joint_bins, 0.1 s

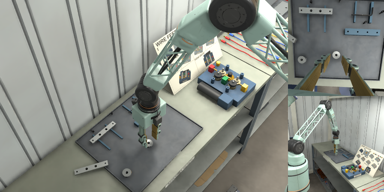R joints -26 47 108 0 25 31, 698 331 843, 0 0 -100, -9 -100 0, 52. Torso joints 146. Base. Camera 122 929 2099, 46 -46 -76, -73 -69 -3

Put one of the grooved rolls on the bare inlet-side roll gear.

128 130 128 128 126 128 75 128 128 128 128
